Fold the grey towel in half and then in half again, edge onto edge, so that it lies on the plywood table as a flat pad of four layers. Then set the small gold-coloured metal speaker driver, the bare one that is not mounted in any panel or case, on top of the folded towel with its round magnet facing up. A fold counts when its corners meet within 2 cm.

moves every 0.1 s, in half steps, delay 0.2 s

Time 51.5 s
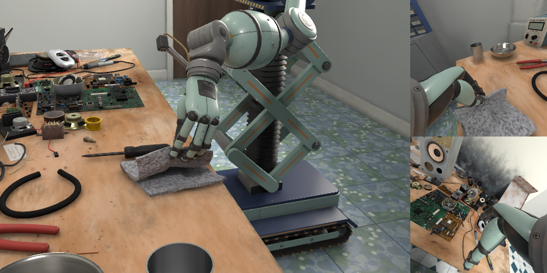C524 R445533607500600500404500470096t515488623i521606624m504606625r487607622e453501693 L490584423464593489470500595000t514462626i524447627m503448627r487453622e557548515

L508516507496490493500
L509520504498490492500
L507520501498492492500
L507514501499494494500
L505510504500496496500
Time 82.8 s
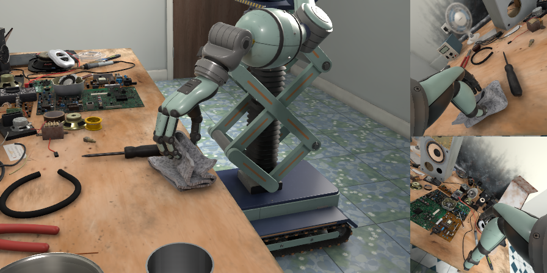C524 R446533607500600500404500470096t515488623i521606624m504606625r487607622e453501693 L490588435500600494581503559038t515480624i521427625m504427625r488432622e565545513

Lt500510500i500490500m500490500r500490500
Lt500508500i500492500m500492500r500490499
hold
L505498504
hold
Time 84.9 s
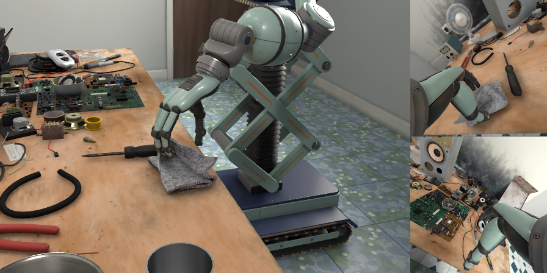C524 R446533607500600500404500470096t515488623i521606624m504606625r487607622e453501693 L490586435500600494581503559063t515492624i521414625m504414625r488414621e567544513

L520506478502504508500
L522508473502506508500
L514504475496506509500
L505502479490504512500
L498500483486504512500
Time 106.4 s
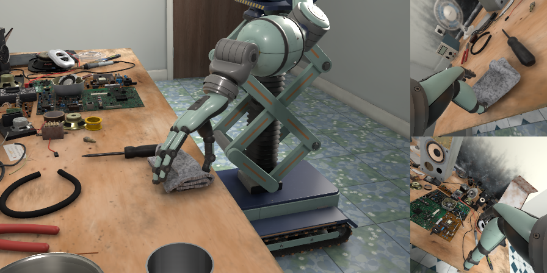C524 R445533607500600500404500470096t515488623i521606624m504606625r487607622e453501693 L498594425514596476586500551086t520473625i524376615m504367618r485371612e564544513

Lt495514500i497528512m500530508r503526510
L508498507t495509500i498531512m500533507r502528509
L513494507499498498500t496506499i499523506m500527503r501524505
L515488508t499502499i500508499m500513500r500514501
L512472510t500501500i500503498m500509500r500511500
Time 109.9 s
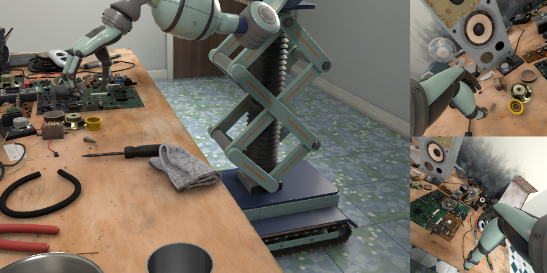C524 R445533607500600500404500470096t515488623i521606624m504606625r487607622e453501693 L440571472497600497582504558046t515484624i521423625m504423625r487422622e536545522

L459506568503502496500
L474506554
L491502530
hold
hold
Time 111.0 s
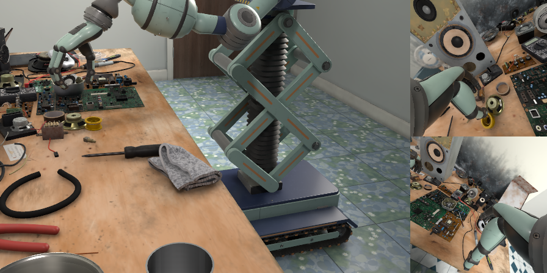C524 R445533607500600500404500470096t515488623i521606624m504606625r487607622e453501693 L426573492499600499583501556046t515484624i521423625m504423625r487422622e525547529

L491552496500482500500
L492556497500484500500
L497548499500490500500
L501538502500494500500
L504532503
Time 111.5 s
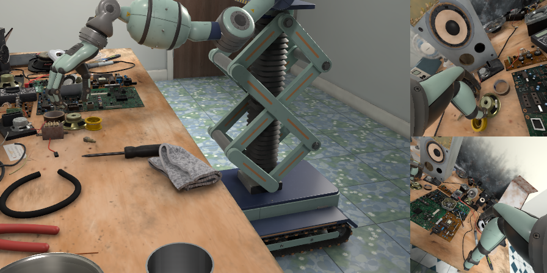C524 R445533607500600500404500470096t515488623i521606624m504606625r487607622e453501693 L423586491500600501575500567046t515484624i521423625m504423625r487422622e522550533

L504526503
L504520503
L506512504
hold
hold
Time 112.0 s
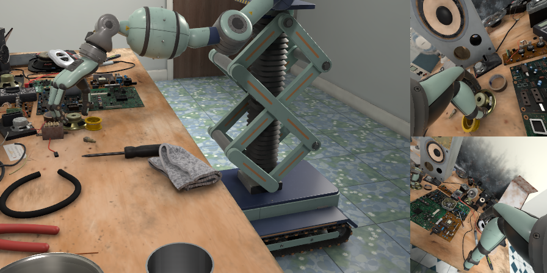C524 R445533607500600500404500470096t515488623i521606624m504606625r487607622e453501693 L423594491500600501573499568046t515484624i521423625m504423625r487422622e521552535

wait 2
Lt500497500i500503500m500503500r500503500
Lt500493500i500507500m500506500r500507500
Lt500490500i500510500m500509500r500510500
Lt500489500i500511500m500511500r500511500
Lt500490500i500505500m500510500r500505500
Lt500498499i500502499m500500499r500504500
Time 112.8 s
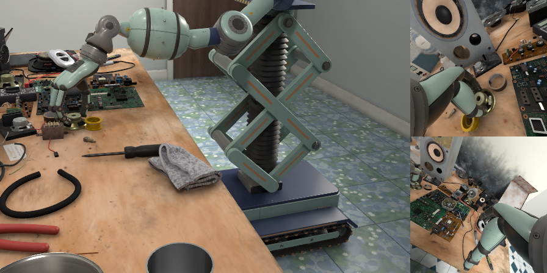C524 R445533607500600500404500470096t515488623i521606624m504606625r487607622e453501693 L423594491500600500573500568037t515479624i521428625m504427625r487427622e521552535

Lt501490497i500505498m500501498
Lt502483495i499510497m500504498
Lt502481495i499511497m500505498
Lt502481495i499512497m500507498r500501500
Lr500502500
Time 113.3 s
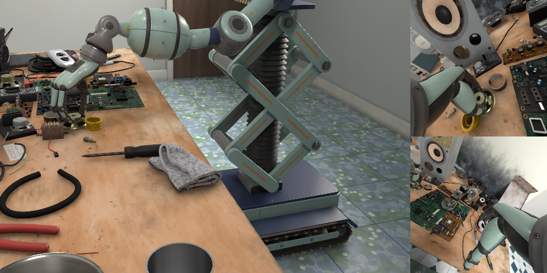C524 R445533607500600500404500470096t515488623i521606624m504606625r487607622e453501693 L423594491500600500573500568029t515475624i521432625m504431625r487436622e521552535

Lt501482495
hold
L505490502
L505476502
L503456501
L503440501
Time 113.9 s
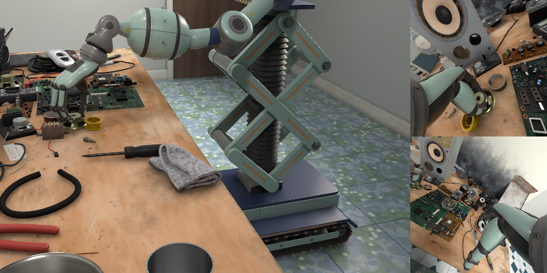C524 R445533607500600500404500470096t515488623i521606624m504606625r487607622e453501693 L423594491500600500573500568028t515475624i521433625m503431625r487438622e522552535

L513432495
L532436484e501472484
L553454468e521482476
L574478455
L584494450
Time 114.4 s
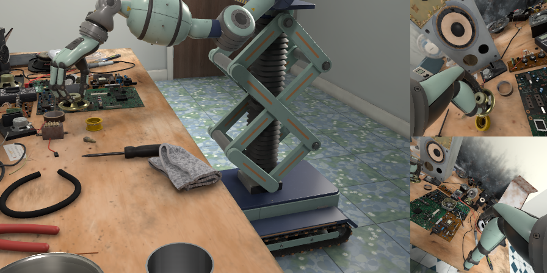C524 R445533607500600500404500470096t515488623i521606624m504606625r487607622e453501693 L424581490500600500574500568028t515475624i521433625m503431625r487438622e523548531

L585498447
L585496447
L587496446
L588496448
L588498448
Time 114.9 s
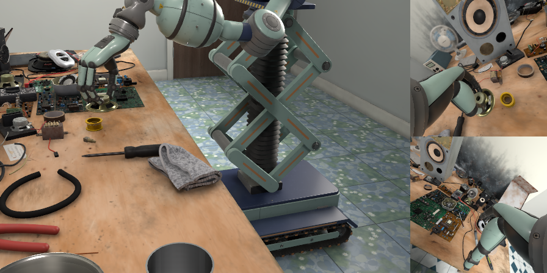C524 R445533607500600500404500470096t515488623i521606624m504606625r487607622e453501693 L444577477500600500574500568028t515474624i521433625m503431625r487438622e541550521

L588498448
L586496449
L588498448
L588498448
L585498447
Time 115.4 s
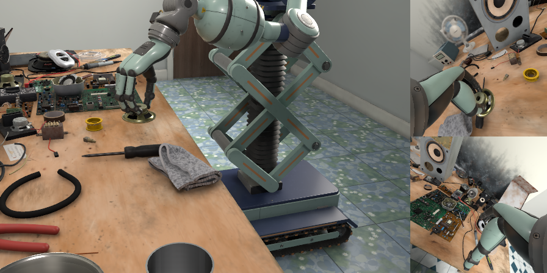C524 R445533607500600500404500470096t515488623i521606624m504606625r487607622e453501693 L469577460500600500574500568028t515474624i521433625m503431625r487438622e560548515

L581500447
L567506447
L548510448
L528512459
L518510468
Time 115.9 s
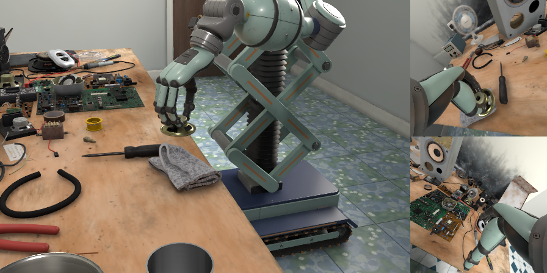C524 R446533607500600500404500470096t515488623i521606624m504606625r487607622e453501693 L489577445500600500574500568028t515475624i521433625m503431625r487438622e573543512

L511506481
L508500494
hold
hold
hold
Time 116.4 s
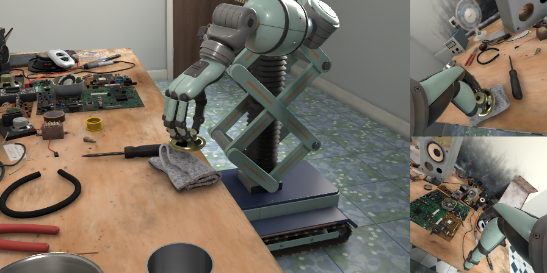C524 R445533607500600500404500470096t515488623i521606624m504606625r487607622e453501693 L493580437500600500574500568028t515474624i521433625m503431625r487438622e569542512

L505502504
L505506504
L505510504500498500500
L504510503
L502510504
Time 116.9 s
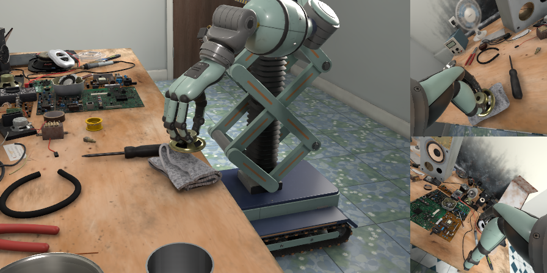C524 R445533607500600500404500470096t515488623i521606624m504606625r487607622e453501693 L493581437500600500573500568028t515474624i521433625m503431625r487438622e569542512

L502508504t500482495m501507498
L501508502
L498508501
L498508501
L498506501
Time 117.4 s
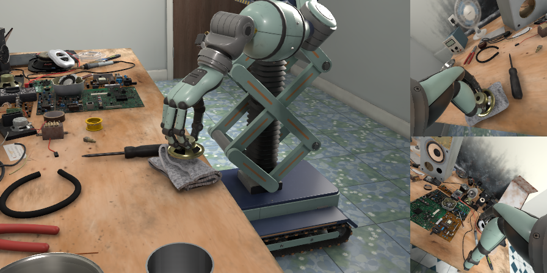C524 R445533607500600500404500470096t515488623i521606624m504606625r487607622e453501693 L492583436500600500573500568028t514474624i521433625m504431625r487438622e567543512

L499504503
L499506503
L498506501
L496504502
L498504501
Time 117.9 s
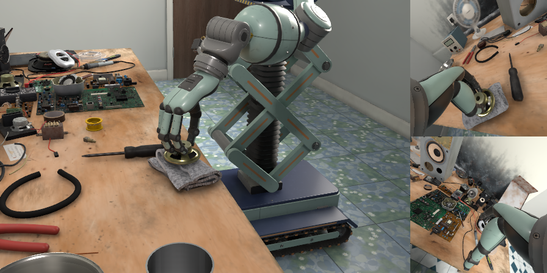C524 R445533607500600500404500470096t515488623i521606624m504606625r487607622e453501693 L490586436500600500573500568028t513474624i521433625m504431625r487438622e565544513

L498506501t503482495
L499506503
L500506504
L502506504
L505506504
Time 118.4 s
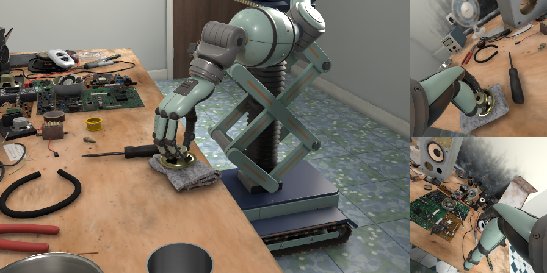C524 R445533607500600500404500470096t515488623i521606624m504606625r487607622e453501693 L488588435500600500573500568028t514475624i521433625m504431625r487438622e561544513

L505498504
hold
hold
hold
hold
hold
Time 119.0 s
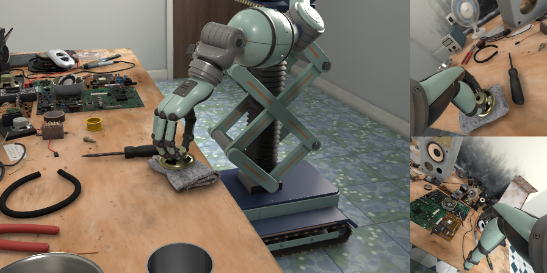C524 R445533607500600500404500470096t515488623i521606624m504606625r487607622e453501693 L488588435500600500573500568028t514475624i521433625m504431625r487438622e561544513

Lt502485497i500509498m500506498
Lt501494499i500504499m500502499
Lt500501500i499500500m500499500
Li500499500r500499500
Li500499500m500499500r500498500
Lt500500499i500499500m500499500r500498500
Lt500502500i500497500m500497500r500497500
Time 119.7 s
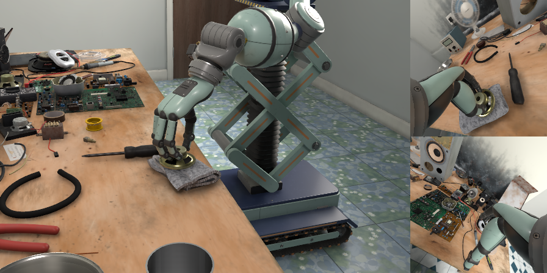C524 R445533607500600500404500470096t515488623i521606624m504606625r487607622e453501693 L488588435500600500573500568031t514477624i521432626m504430625r487438622e561544513

Lt500506500i500493500m500494500r500492500
Lt501509500i500491500m500491500r500489500
Lt501507500i500493500m500494500r500489500
Lr500491500
hold
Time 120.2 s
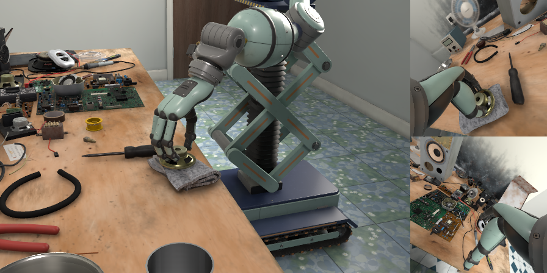C524 R445533607500600500404500470096t515488623i521606624m504606625r487607622e453501693 L488588435500600500573500568043t514482624i521425626m504424625r487429622e561544513

hold
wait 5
L506496504
L506484504
L505468504
L505450504
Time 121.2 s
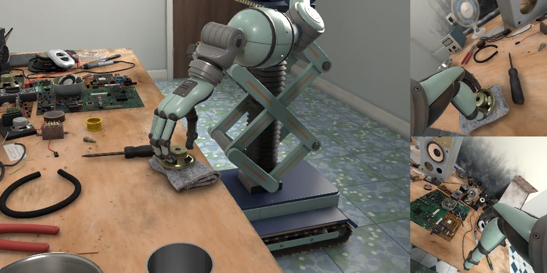C524 R445533607500600500404500470096t515488623i521606624m504606625r487607622e453501693 L488588435500600500573500568050t515486624i521421626m504421625r487420622e561544513

L502440504
L487440496496504505500
L466448486490508507500
L449460479486510512500
R501500502 L439468477484512513500
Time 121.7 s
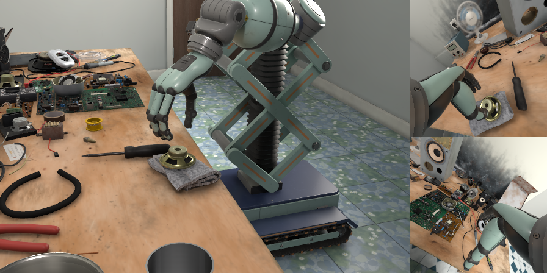C524 R446533607500600500404500470096t515488623i521606624m504606625r487607622e453501693 L487577434499600500573501568050t515486624i521421626m504421625r487420622e560540512

L457474486488510508500
L481476498494504505500
L501484502
L507494505
hold
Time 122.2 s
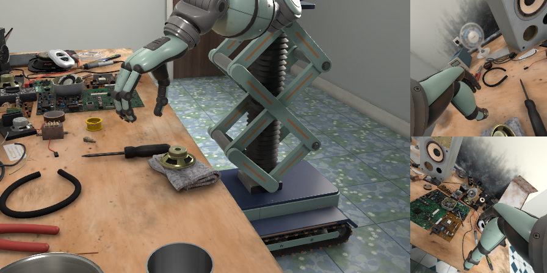C524 R445533607500600500404500470096t515488623i521606624m504606625r487607622e453502693 L473567428490599490579514560050t515486624i521421626m504421625r487420622e547533513

hold
R503498501 L514498502503494505500
L527496495505486511500
L537494490510478515500
L544492484513474520500
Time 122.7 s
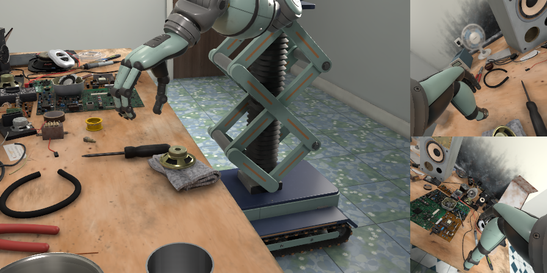C524 R445533607500600500404500470096t515488623i521606624m504606625r487607622e453502693 L474566427489599490577515562050t515486624i521421626m504421625r487420622e547533513

L545492483514472522500
L547494482515470520500
L545494483515470520500
L547492482513472520500
L546492485513472520500
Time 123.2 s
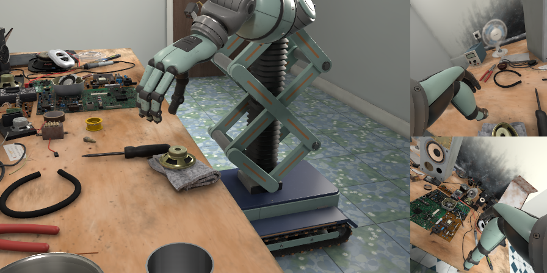C524 R445533607500600500404500470096t515488623i521606624m504606625r487607622e453501693 L483564422474596497557518580050t515486624i521421626m504421625r487420622e555535511

L548494484515470520500
L550498483515470520500
L553502484513472520500
L560506485513472520500
L568512488513470520500
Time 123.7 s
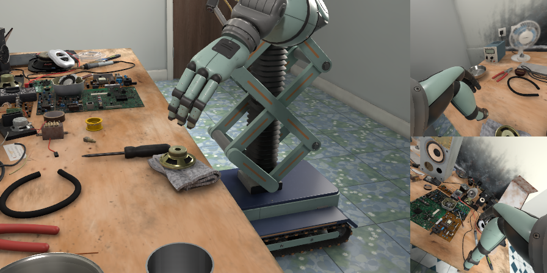C524 R445533607500600500404500470096t515488623i521606624m504606625r487607622e453501693 L494562416456590500530514594050t515486624i521421626m504421625r487420622e563536511

L579526488513472520500
L591538489515474520500
L596546491514474518500
L600550493511474517500
L600552493511474517500
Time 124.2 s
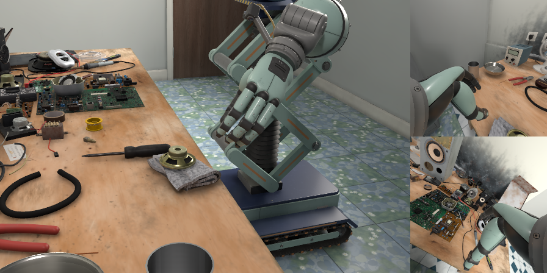C524 R445533607500600500404500470096t515488623i521606624m504606625r487607622e453501693 L510566411442581498505506600050t515486624i521421626m504421625r487420622e576541512

L598552494514476518500
L596552493513476516500
L593550493510476515500
L580544495509480513500
L563536497508484512500
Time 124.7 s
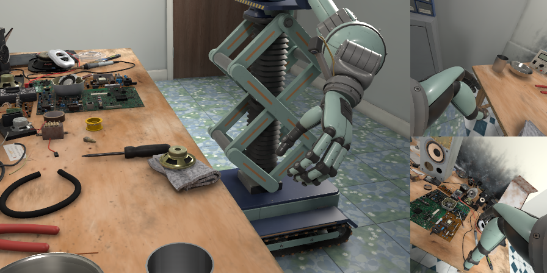C524 R445533607500600500404500470096t515488623i521606624m504606625r487607622e453501693 L538580406429570491479491597050t515486624i521421626m504421625r487420622e587548516

L538524500505490506500
L517514502
L506506504
hold
hold
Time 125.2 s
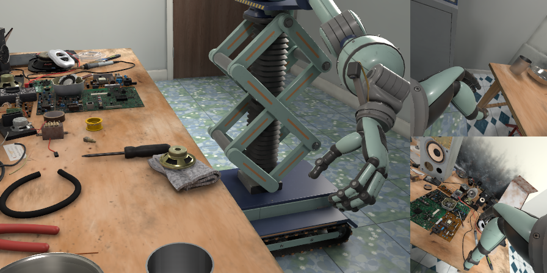C524 R445533607500600500404500470096t515488623i521606624m504606625r487607622e453501693 L552589404425564487469483593050t515486624i521421626m504421625r487420622e588549516

L481484507498506496500t500497500i500501500m500501500r500502500
L456470511495512491500t500492500i500504500m500502500
L433456514493518486500t500498500i500501500m500501500e485490492
L418448520493524481500m500501500
L412442521493528481500i500499500
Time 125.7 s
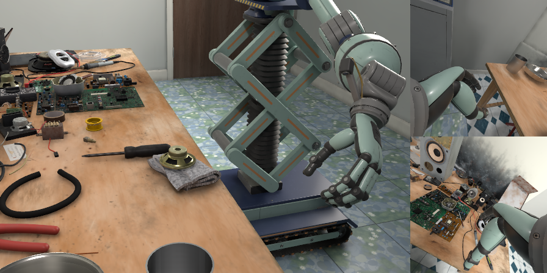C524 R445533607500600500404500470096t515488623i521606624m504606625r487607622e453501693 L547587405426567489472486595046t515483624i521422626m504422625r487421622e588549516

L412442521493528481500
L412442521491526482500
L413444523491526482500
L422452524492528480500
L435462527492530480500
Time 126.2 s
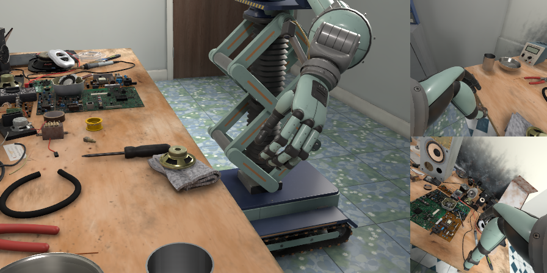C524 R445533607500600500404500470096t515488623i521606624m504606625r487607622e453501693 L523573410438579499494497600046t515484624i521422626m504423625r487422622e582542513

L448474529492530480500
L456484532490528480500
L464492534490528480500
L471498535492528480500
L475500535493530481500
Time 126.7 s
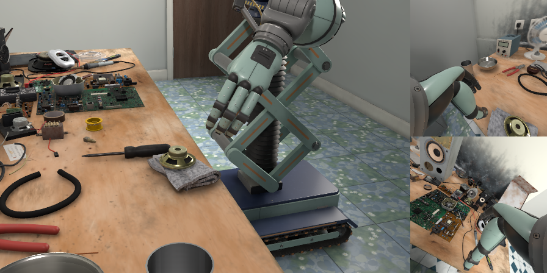C524 R445533607500600500404500470096t515488623i521606624m504606625r487607622e453501693 L505564416456590506521504598046t515484624i521422626m504423625r487422622e571536510

L478502536493530481500
L481504537492528480500
L480504535490528480500
L480504535490528480500
L480504535492528480500
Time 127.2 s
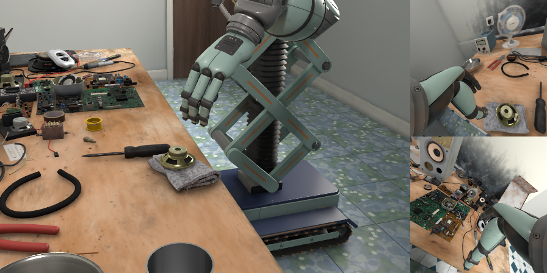C524 R445533607500600500404500470096t515488623i521606624m504606625r487607622e453501693 L498564425477597507548505587046t515484624i521422626m504423625r487422622e568536510

L478506536492528480500
L480508535493526481500
L488510524495518487500
L497512513497508495500
hold
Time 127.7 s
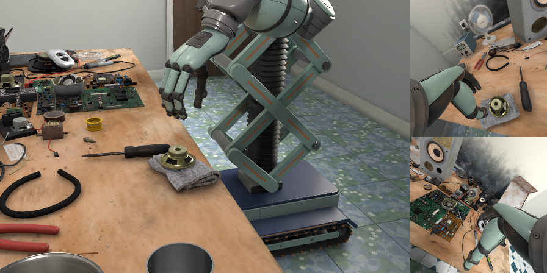C524 R445533607500600500404500470096t515488623i521606624m504606625r487607622e453501693 L492566433497600501570501571046t515484624i521422626m504423625r487422622e565536510

L506502504500500500500
L506500504
hold
hold
hold
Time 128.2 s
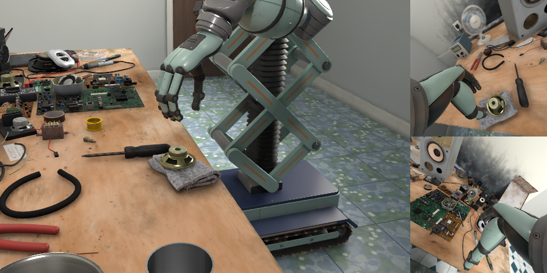C524 R445533607500600500404500470096t515488623i521606624m504606625r487607622e453501693 L491567434500600500573500568046t515484624i521422626m504423625r487422622e564537511

hold
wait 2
L502522504
L496544505
L492560506501502502500
L493566504
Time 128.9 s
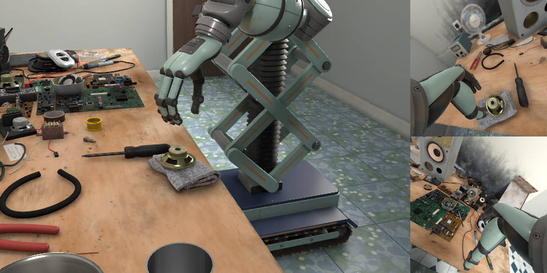C524 R445533607500600500404500470096t515488623i521606624m504606625r487607622e453501693 L491571434500600500573500569046t515484624i521422626m504423625r487422622e564537511

L497560504
L501546506
L505532506
L505524506
L505512504
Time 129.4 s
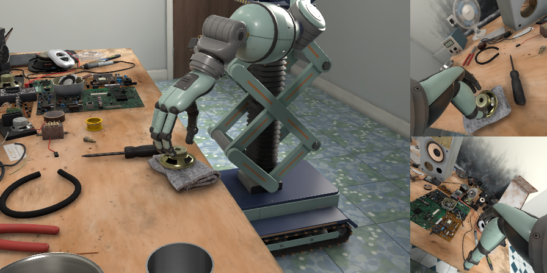C524 R445533607500600500404500470096t515488623i521606624m504606625r487607622e453501693 L488585434500600500573500568046t515484624i521422626m504423625r487422622e561543513

hold
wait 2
L506498504
Lt500499500i500502500m500502500r500502500
Lt500495500i500506500m500505500r500505500
Lt500492500i500509500m500508500r500508500
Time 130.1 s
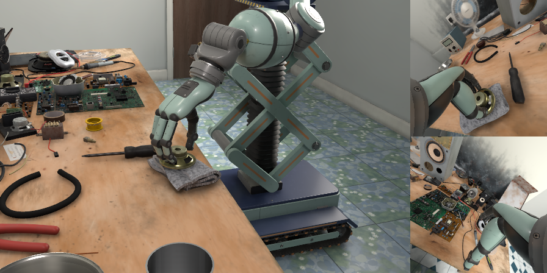C524 R445533607500600500404500470096t515488623i521606624m504606625r487607622e453501693 L488588434500600500573500568046t515484624i521423626m504423625r487422622e561544513

Lt500490500i500510500m500510500r500510500
Lt500490500i500508500m500511500r500511500
Lt500502500i500502500m500501500r500505500
Lt501494498i500505498m501501498r500503500
Lt501486496i500508497m501503497
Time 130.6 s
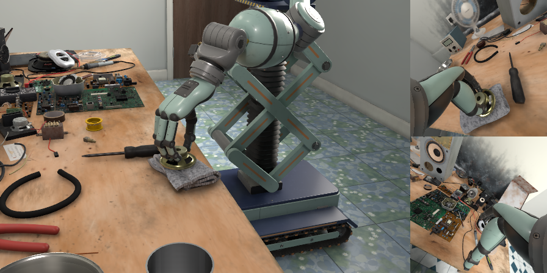C524 R445533607500600500404500470096t515488623i521606624m504606625r487607622e453501693 L488588434500600500573500568030t515477625i521432626m503432627r487435622e561544513

Lt501479495i499511497m500505498
Lt501481495
Lt500488497i499508498m500505499r500501500
Li500509498
hold
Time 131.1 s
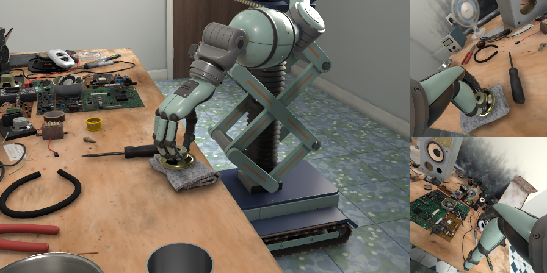C524 R445533607500600500404500470096t515488623i521606624m504606625r487607622e453501693 L488588434500600500573500568028t515475624i521432626m504431625r487437622e561544513

hold
L505500504500502500500
L502502504
L496502502500506500500
L494500501500510500500
L492500502500510500500
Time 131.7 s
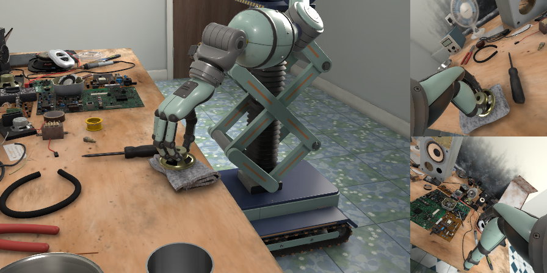C524 R445533607500600500404500470096t515488623i521606624m504606625r487607622e453501693 L488589434500600500574500567028t515476624i521433626m504432625r487438622e560544514

L490500503500510500500
L492500502500510500500
L493500504500510500500
L494498505500508500500
L496496506500506500500
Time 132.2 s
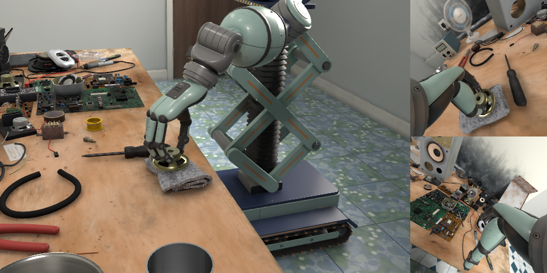C524 R445533607500600500404500470096t515488623i521606624m504606625r487607622e453501693 L484589433500600500581500559028t515476624i521433625m504432625r487438622e553541514

L502490508500504500500
L505480509
L506466508
L505458511t502487498
L500462527499498503500
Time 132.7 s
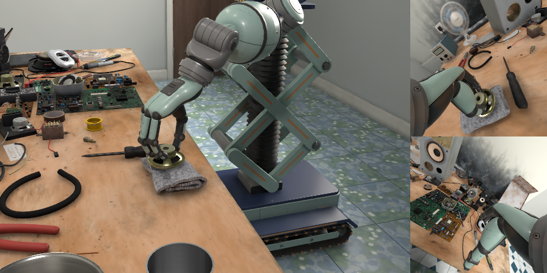C524 R445533607500600500404500470096t515488623i521606624m504606625r487607622e453501693 L483586433501600500583499555028t515476624i521433626m504432625r487438622e548537514

L493472544t502485497i499509498
L487482558t502482495i499511497m501506498
L482490574t502481495
L477498591e526528507
L473502597i499512496
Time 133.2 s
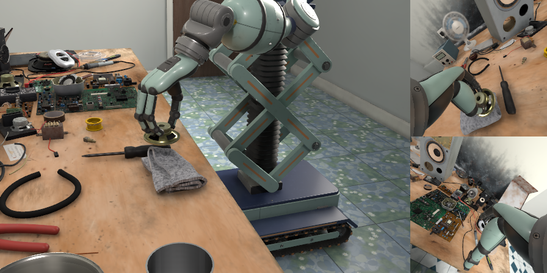C524 R445533607500600500404500470096t515488623i521606624m504606625r487607622e453501693 L480578442500600500583500556028t515475624i521433626m504432625r487438622e557542513

L474506594
L480516583
L485528566
L490542546
L497546529
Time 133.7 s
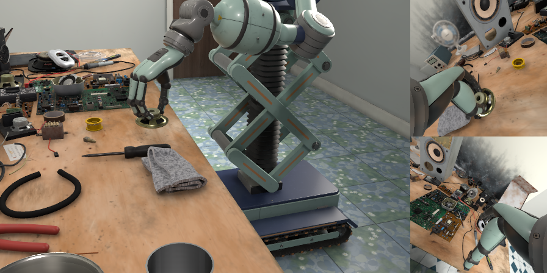C524 R445533607500600500404500470096t515488623i521606624m504606625r487607622e453501693 L472581466500600500583500556028t515475624i521433625m504432625r487438622e568549515

L500540518
L502526512
L504512507
L504502503
hold
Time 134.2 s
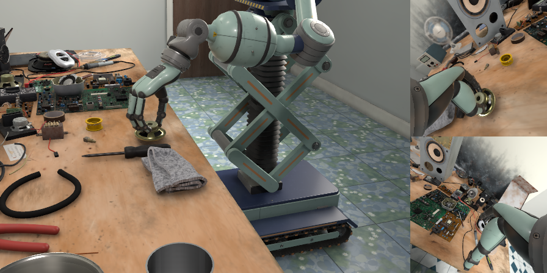C524 R445533607500600500404500470096t515488623i521606624m504606625r487607622e453501693 L471591473500600500583500556028t515475624i521433625m504432625r487438622e569554517

hold
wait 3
L504496500
hold
hold
L505498502
